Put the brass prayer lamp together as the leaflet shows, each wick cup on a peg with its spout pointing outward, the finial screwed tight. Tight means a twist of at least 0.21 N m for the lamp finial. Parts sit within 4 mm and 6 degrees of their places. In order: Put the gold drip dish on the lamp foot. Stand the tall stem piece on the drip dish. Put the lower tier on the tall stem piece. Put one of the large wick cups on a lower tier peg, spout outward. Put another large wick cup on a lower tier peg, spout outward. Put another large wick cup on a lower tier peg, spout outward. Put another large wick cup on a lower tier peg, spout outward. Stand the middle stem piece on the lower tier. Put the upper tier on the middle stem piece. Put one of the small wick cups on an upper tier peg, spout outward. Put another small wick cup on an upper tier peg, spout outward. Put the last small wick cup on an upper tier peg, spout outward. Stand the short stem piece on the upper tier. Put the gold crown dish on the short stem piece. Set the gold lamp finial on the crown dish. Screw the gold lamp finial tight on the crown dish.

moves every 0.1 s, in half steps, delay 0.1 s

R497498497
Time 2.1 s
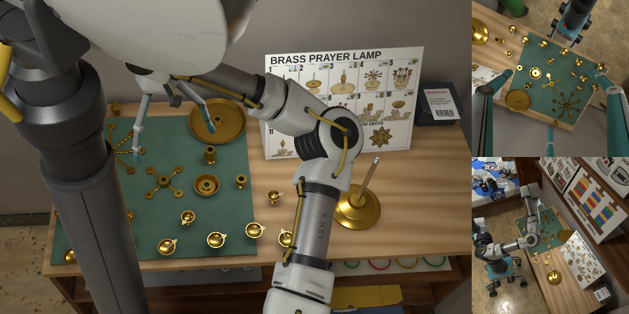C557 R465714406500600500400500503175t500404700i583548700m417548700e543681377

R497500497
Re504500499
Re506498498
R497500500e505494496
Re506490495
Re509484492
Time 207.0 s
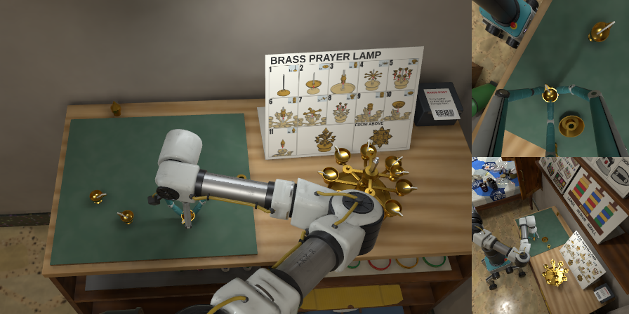C557 R474787391500600500486500599027t500480698i517510699m483510699e556710350

R497460497499498498500t500504499i495497499m505496498
R499472498t500503499i496497499m504497498
hold
Rm504497499
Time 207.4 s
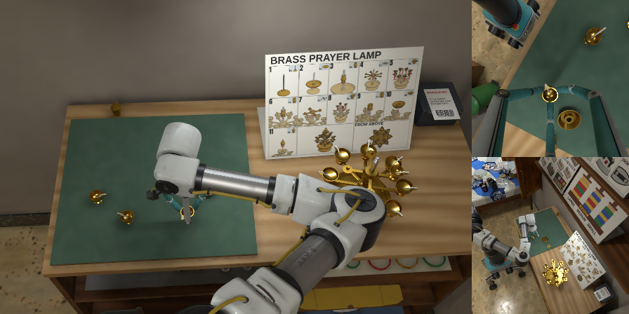C557 R474781391500600500486500599028t500479699i518510699m483510699e556707351

Rt500506499i494496498m506496499
Rt500507498i492495497m508495498
hold
Rt500505499i493496498m506496498
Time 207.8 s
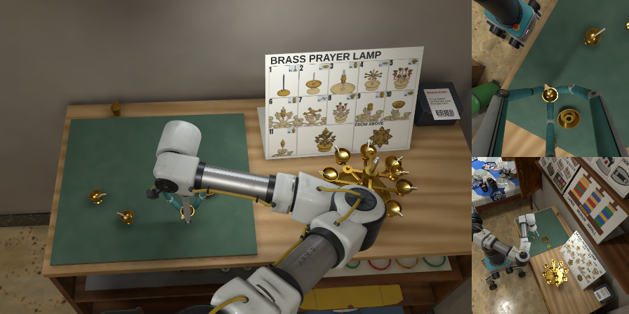C557 R474781391500600500485500599028t500479699i518510699m483510699e556707351

Ri495497499
R506494498t500504499m505496498
R519488498i496497499m504497498
R547476498t500503499
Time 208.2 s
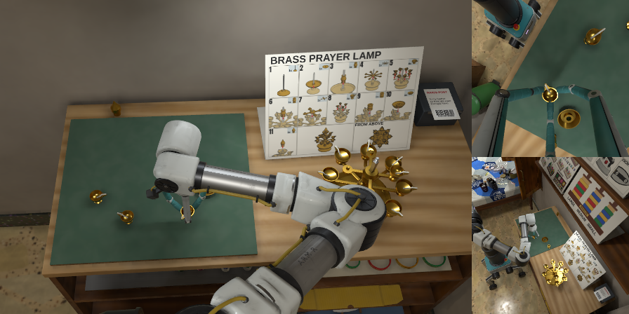C557 R475780391500600500485500599028t500479699i518510699m483510699e557707350

R581462498500498500500i497497499m503498499
R610448499500492500500t500504499i495497499m504497499
R625440499500488500500t500506498i493496497m506496498
R632438498500484500500m507495498e573440412
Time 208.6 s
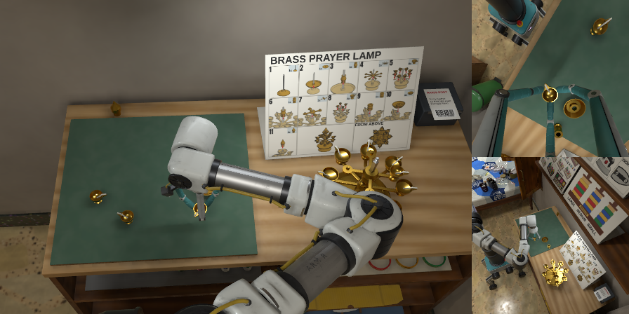C557 R485776391500600500484500599029t500479699i518510699m482510699e564703344

R635438498500482500500
R635438498499482498500t500507498i492494497m509494497
R635438498499482498500t500509498i490493497m511493496
R635436498499482498500t500510498i489492497m512493496
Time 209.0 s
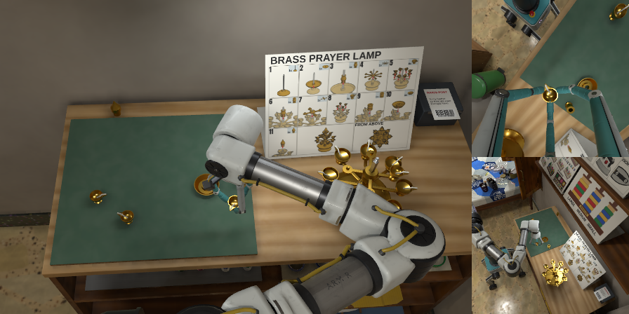C557 R506767391499600500475500597028t500479698i517510698m483510699e575694330

R635436498500482500500
R635436498500482500500t500509497m511493496
R635438498500482500500t500507498i491494497m509494497
R635436498500482497500t500505499i493495498m507495498
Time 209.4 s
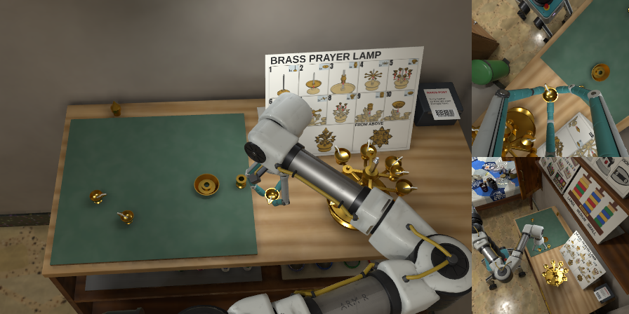C557 R528757391499600500466500594027t500480699i517510699m483510699e581688316

R635436498500482497500i494496498m506495498
R635436498500482497500t500505499
R635438498499486498500i495497498m505496498
R634438497499490498500t500504499i496497499m504497499
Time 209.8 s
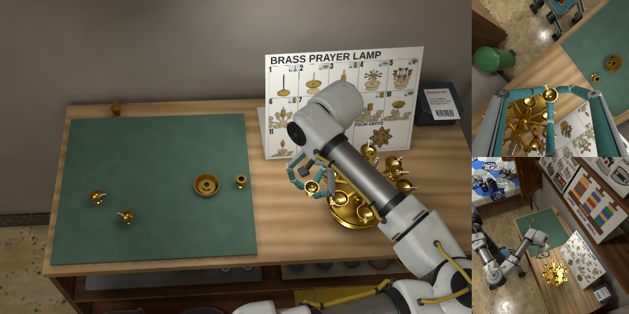C557 R549748392500600500457500590028t500479699i517510699m483509699e584684307

R630440498
R618446497
R598460497
R573476498
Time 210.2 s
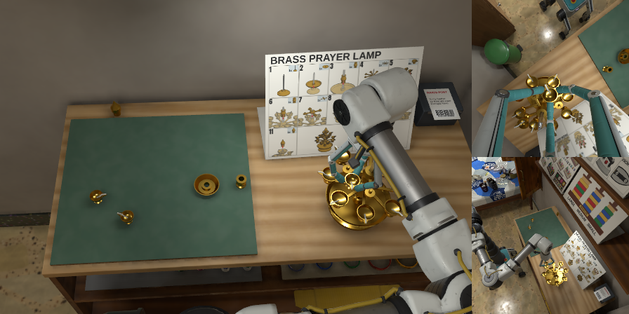C557 R571739392500600500453500588028t500479699i518510699m482510699e585683302

R550490498
R529500497i496497499
R513506497m504497499
R503506497502500499500
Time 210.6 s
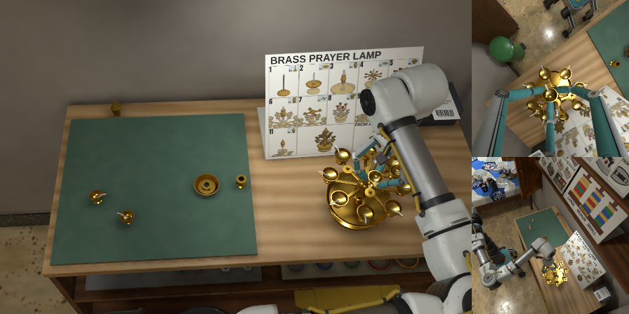C557 R581736392500600499453500588028t500479699i518510699m482510699e585682302

Ri497497499
Rt500503499
Rm503498499
hold
